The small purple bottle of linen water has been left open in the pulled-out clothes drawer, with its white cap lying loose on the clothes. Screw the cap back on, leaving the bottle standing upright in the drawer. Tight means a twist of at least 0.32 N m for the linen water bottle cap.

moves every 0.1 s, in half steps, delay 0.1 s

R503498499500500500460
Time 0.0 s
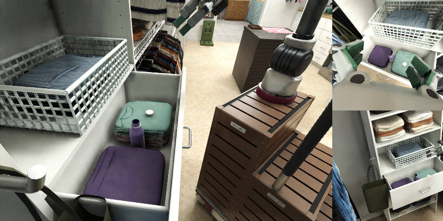C536 R509527387429562468492538592112

R497512501501502496460
R489532507502504492460
R477560512503508484500
R469582517505512478500
R464594522506516475460
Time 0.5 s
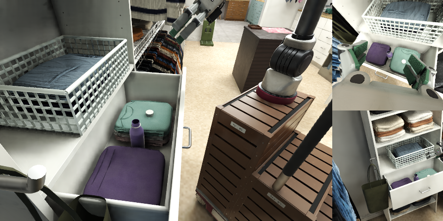C536 R506536388433568471498537593091

R463598524507518473479
R464598522507518471500
R466596523508520469500
R468594521508520469500
R468592521506520468500
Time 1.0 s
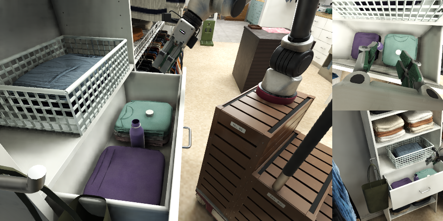C536 R496561395449585485522529593060

R468590521506520468500
R471586518506520468500
R476582517506520468500
R476578515504520468500
R478576516504518468500
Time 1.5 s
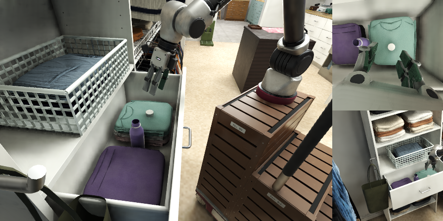C536 R488585400474596497544515588060

R481576515502518467500
R486564510501516471500
R489548507501512477500
R495526503500506485500
R499510502
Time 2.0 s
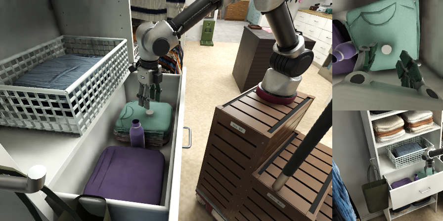C536 R483602403499600500558501582060

hold
hold
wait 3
R504494499
hold
hold
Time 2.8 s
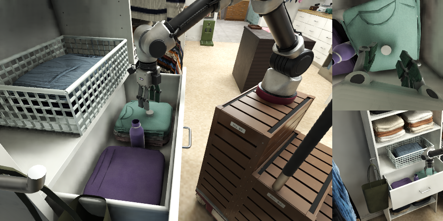C536 R483602403500600500558500581060

hold
R503514497
R504534493
R504546493500502500500
R502544494
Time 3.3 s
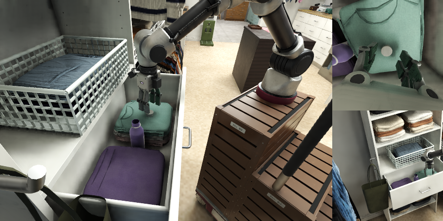C536 R483607402500600500558500581060

R503536497
R503526497
R504512499
hold
hold
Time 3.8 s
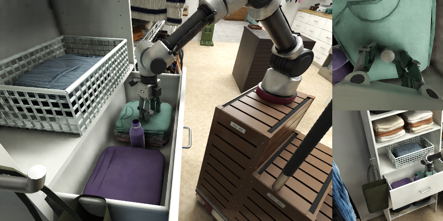C536 R484615401500600500559500581060

R502494501500500500460
R503496499500500500460
R503496499500500500460
hold
R502496501500500500460
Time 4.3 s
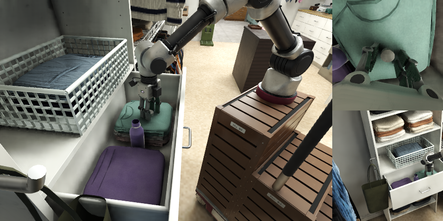C536 R484615401500600500559500581039

R502496501500500500468
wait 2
R503476499499504502500
R502452494499510502500
R499424485500516500500
R495412475501520498500
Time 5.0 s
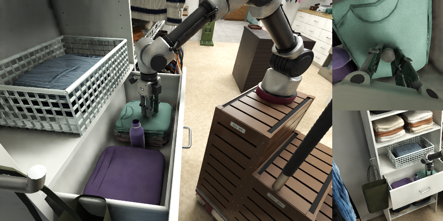C536 R483611401499600500561501579032

R489412461500524500500
R485420447500526500500
R482434431500528500500
R479450420500528500500
R475468412500528500500
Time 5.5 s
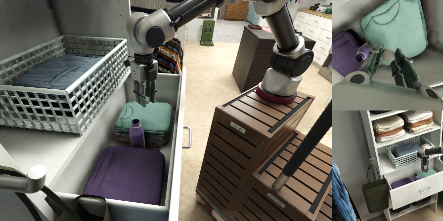C536 R480591390500600500577500564032

R475484412500526500500
R479498426500522500500
R486504445500516500500
R493506468
R498502487497504501500
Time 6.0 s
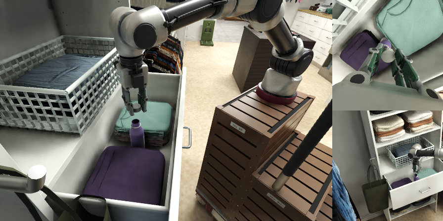C536 R474587371500600501588499547032

hold
hold
R503496499
hold
R504500499
R505520497
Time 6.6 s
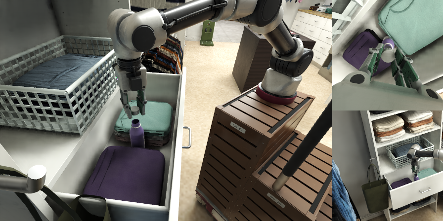C536 R473588369500600500589500545032

R506538495
R505544497
R504536499
R503526499
R503520499
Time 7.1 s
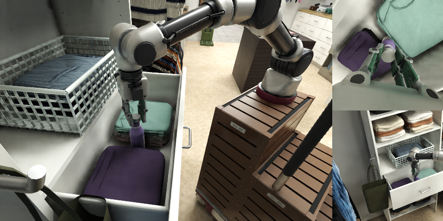C536 R474597369500600500589500545032

R504522499
R504530499500504500500
R502526501501524498500
R504512499500552500500
R504514499500580500500
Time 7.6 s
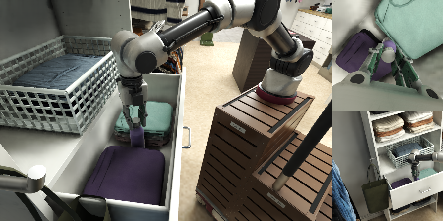C536 R474600369500600500592500540032

R504514499500600500500
R504514499499608497500
R506514500499610497500
R506514500499612497500
R506514500499612497500
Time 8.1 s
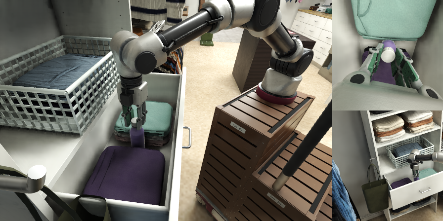C536 R473600369499600500591501459032

R506514500499610497500
R507514498499610497500
R507514498499612497500
R507514498498612499500
R505514497498610499500
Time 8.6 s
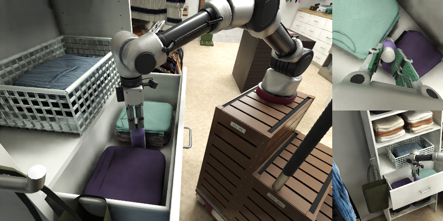C536 R474601369500600501507501400032

R505514497498610499500
R505514497498612499500
R505514497497612501500
R503514497497610501500
R503514497497610501500
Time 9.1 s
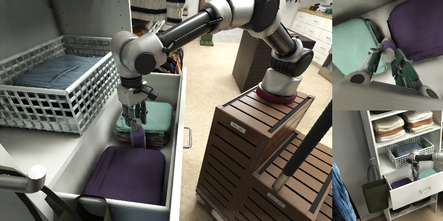C536 R474601369500600501428501431032

R503514497497612501500
R503514497497612501500
R501514496497610501500
R501514496499608502500
R503514499499594502500
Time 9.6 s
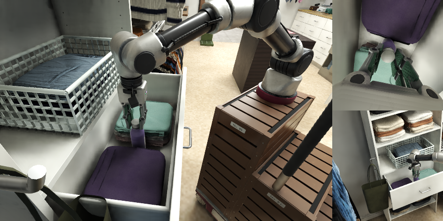C536 R474601369501600500402501521032

R503514499499574502500
R502514501500542500500
R503514499500518500500
hold
hold
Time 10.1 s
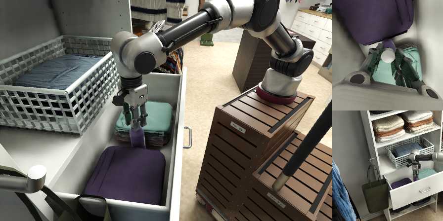C536 R474601369500600499426501568032

R503488499500494500500
R504460499500486500500
R504428501500482500500
R504410501500482500500
R502408501500484500500
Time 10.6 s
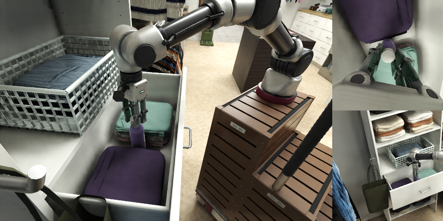C536 R474595368500600499422500562032

R504414501502484501500
R511434518502482501500
R518460537500482500500
R525482560500484500500
R531494573500484500500
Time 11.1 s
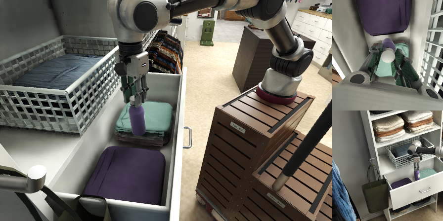C536 R475577372500600500413500549032

R531506569500482500500
R523514553500484500500
R514518528502490501500
R507516511
R504508501
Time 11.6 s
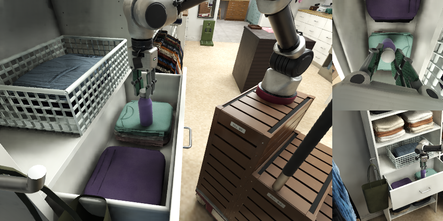C536 R481580387500600500407500537032

R502500501500500500500
R502498501
hold
R503498499500500500515
hold
